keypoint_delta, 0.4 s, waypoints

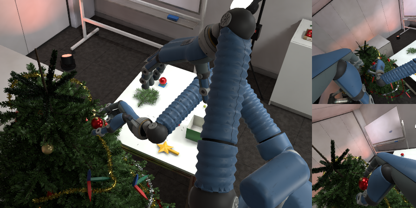R -205 1138 1055, -86 50 4, 5 0 100, 48, tips 26 23 198, 27 123 200, 11 70 118, -18 65 105. L 100 727 834, 0 100 0, 87 0 -50, 154, tips 26 17 196, 37 -167 198, 7 -168 200, -22 -169 194. Camera 1758, 3 69 72, 100 -4 0

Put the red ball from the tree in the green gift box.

R498501499501500512500500490t500511500i500493500m500500501r500499501 L498500499501500501501500501
